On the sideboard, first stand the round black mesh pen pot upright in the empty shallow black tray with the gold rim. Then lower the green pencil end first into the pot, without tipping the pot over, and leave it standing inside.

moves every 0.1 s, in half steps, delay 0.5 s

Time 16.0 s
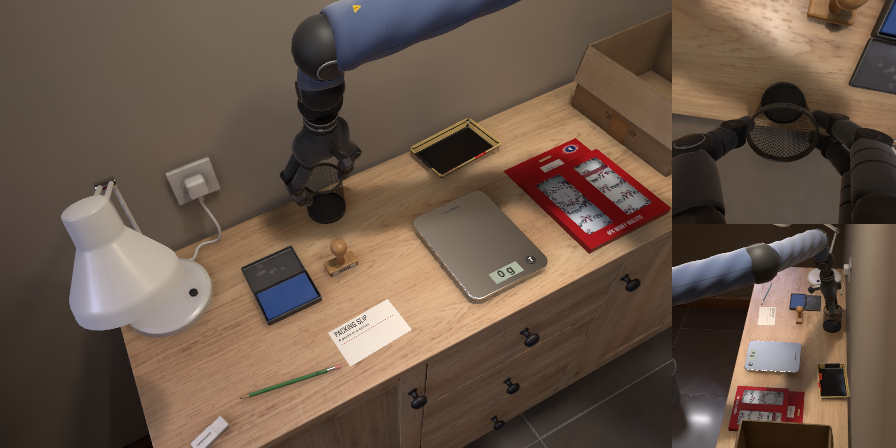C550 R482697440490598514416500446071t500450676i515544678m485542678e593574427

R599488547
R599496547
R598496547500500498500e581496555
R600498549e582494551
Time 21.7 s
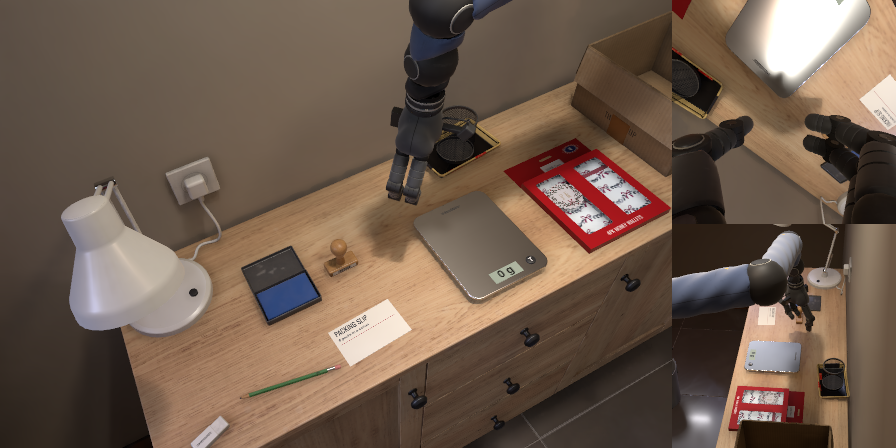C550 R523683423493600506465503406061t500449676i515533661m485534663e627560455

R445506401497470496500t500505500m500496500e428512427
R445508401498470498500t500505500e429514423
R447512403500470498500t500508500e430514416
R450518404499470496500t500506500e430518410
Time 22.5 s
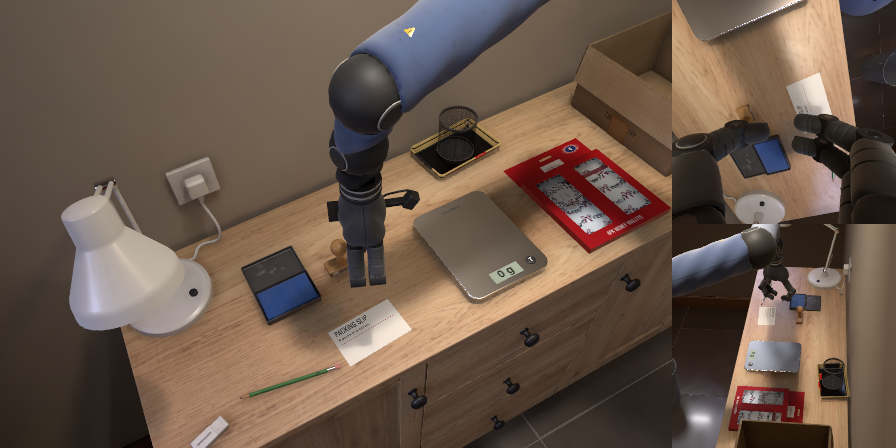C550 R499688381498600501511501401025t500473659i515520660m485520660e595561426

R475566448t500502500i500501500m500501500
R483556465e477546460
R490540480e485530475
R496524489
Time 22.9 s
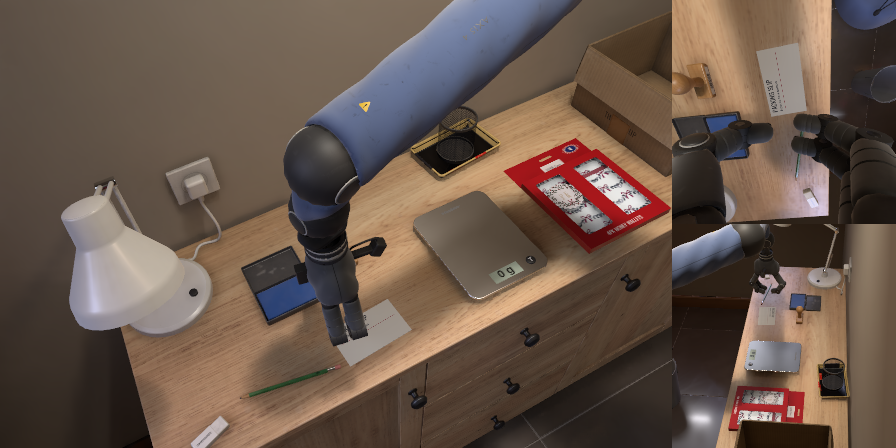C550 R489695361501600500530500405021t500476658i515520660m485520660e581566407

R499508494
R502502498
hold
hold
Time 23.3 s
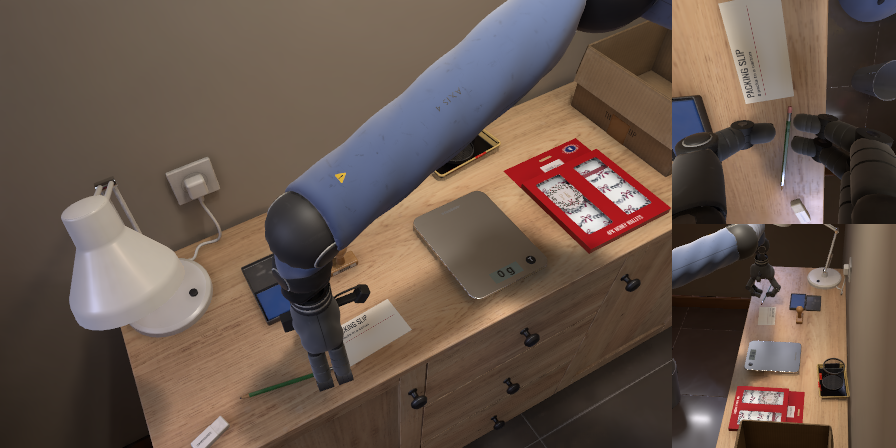C550 R483709351501600500531500405019t500478658i515520660m485520660e573576394

hold
hold
hold
hold
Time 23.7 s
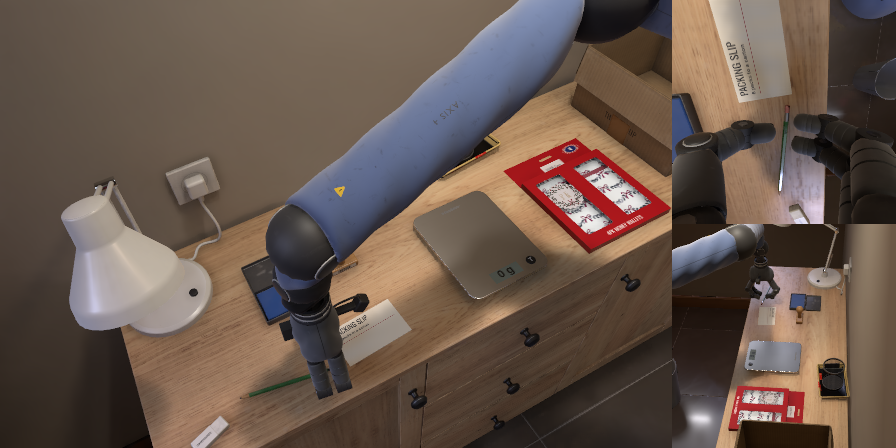C550 R483712350500600500530500405019t500479658i515520660m485520660e572578392

R502498500
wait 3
R502498498
R499502496498502500500
R497506495498504500500
R497508495
R498508492
R498506492
R499506494
R499508496
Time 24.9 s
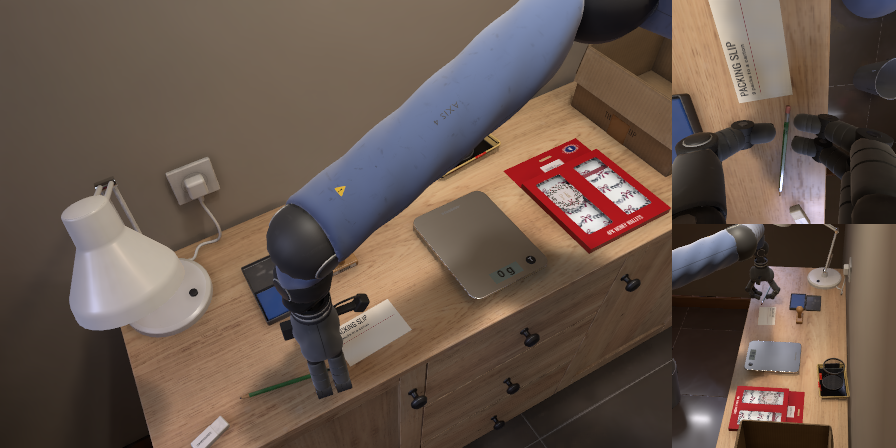C550 R483712351500600500530500405019t500479658i515520660m485520660e573579393

R502510498
R502508498
R502508498
R502508498
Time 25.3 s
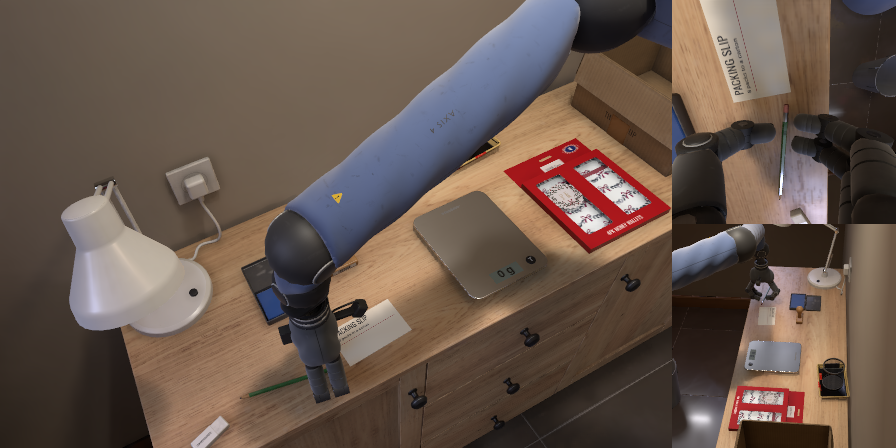C550 R482714350500600499529499404019t500479658i515520660m485520660e572581392

R502510498
R502510498
R502496498
Rt500499501i500500501
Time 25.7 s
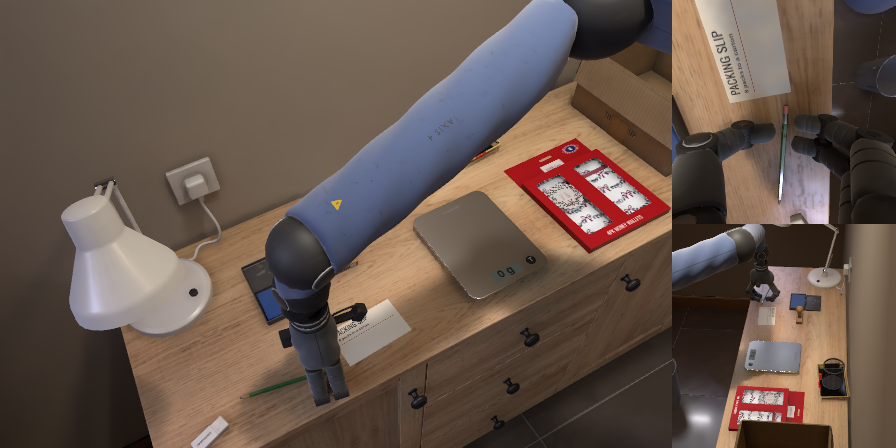C550 R482717350500600500529499404019t500479658i515520660m485520660e572582391

hold
hold
hold
hold
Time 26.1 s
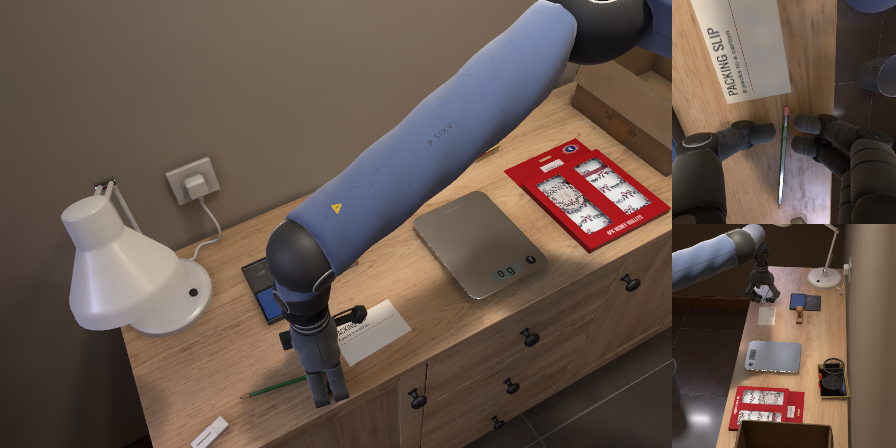C550 R481718349500600499529499404019t500479658i515520659m485520659e572584390

Rt500505500i500495500m500495500
R502498498
Ri500495500m500495500
R502500498t500503500i500495500m500495500
Rt500503500i500495500m500495500
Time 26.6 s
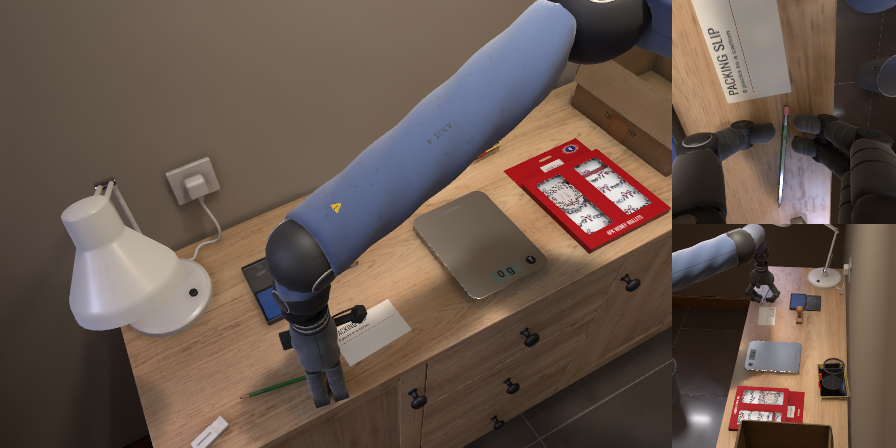C550 R481718349500600499529500404019t500478658i515520660m485520660e572583391

Rt500503500i500495500m500495500
Rt500504500i500495500m500495500
Rt500504500i500495500m500495500
Rt500499500i500501500m500500499
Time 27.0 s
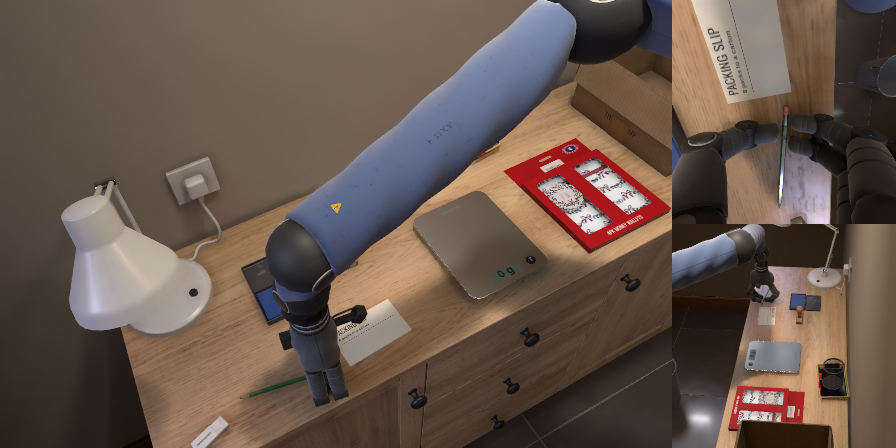C550 R481718349500600499529499404010t500483658i515515660m485515660e572583391

Rt500501499i500499499m500499499
Rt500502498
R502490498i500498499m500498499
R502480500
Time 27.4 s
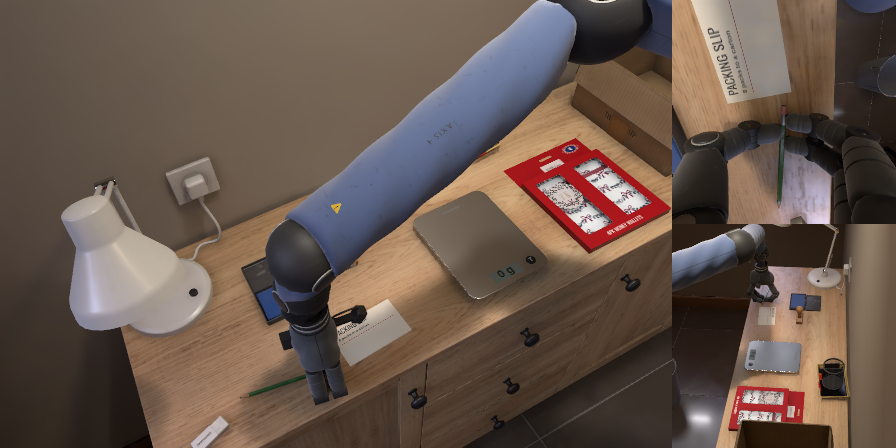C550 R481718349500600499529500404002t500486659i515510660m485510660e572584391

R505460503m500498499
R510438508498502500500t500502499
R514424518492512500500
R518428529483526497500
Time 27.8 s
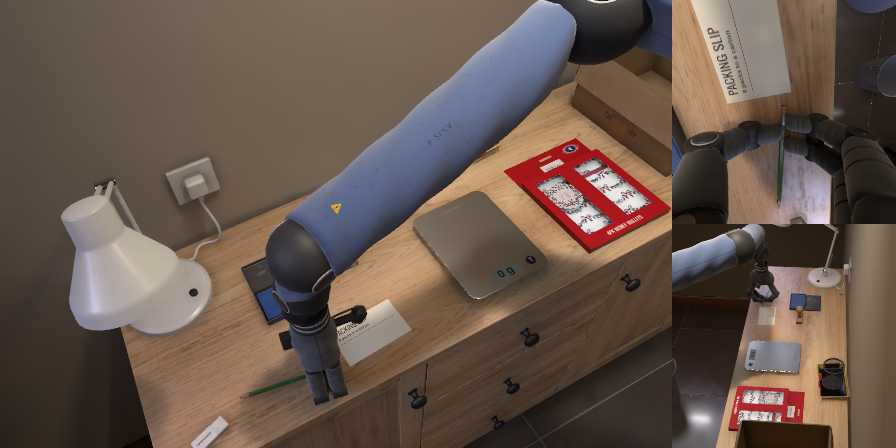C550 R481718349500600499529500404001t500486658i515510660m485510660e572584391

R522436536475534497500
R525442544471536498500e554500595
R530448549471536498500e564508603
R531454553471538498500e570518604
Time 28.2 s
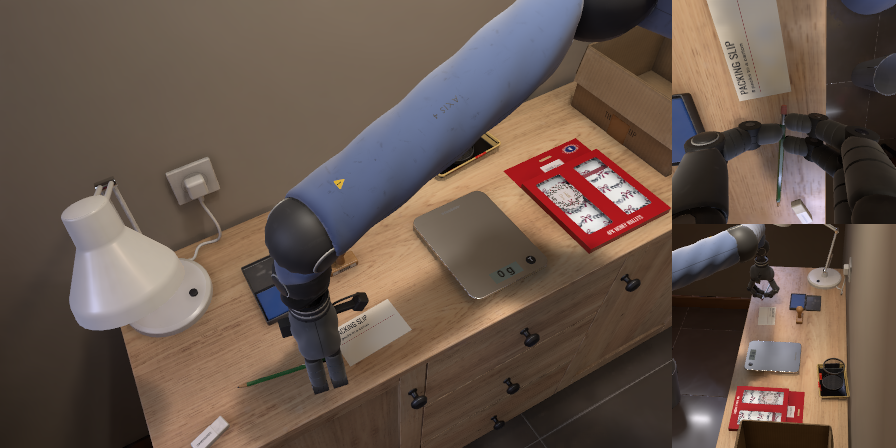C550 R482708351499600498527499404001t500486658i515510659m485510659e573579394

R536462556471538496500e575532599
R534462558471536498500e581534596
R538472557471536498500e586544592
R539472561469538498500e596542590
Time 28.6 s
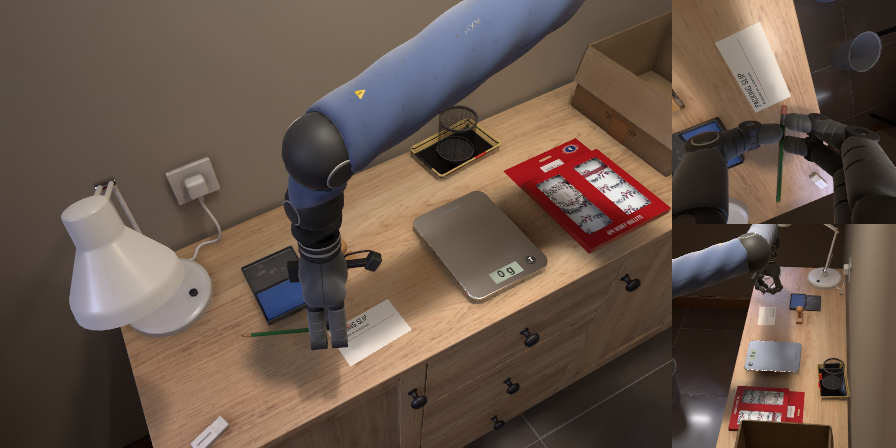C550 R487695359498598481503481402001t500486658i515510659m485510659e583575413

R540476563469538498500
R539476561471536498500
R539476559471536498500
R539476559469536498500
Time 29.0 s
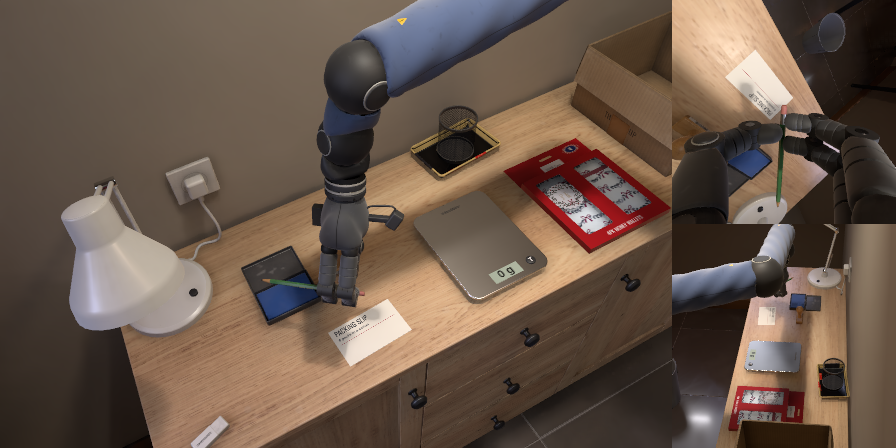C550 R494687371491593463476462410001t500486658i515510659m485510659e600579435

R541476561469538498500
R541476561471538500500e607540552
R539476559471536500500e605532544
R539476559471536500500e606534537
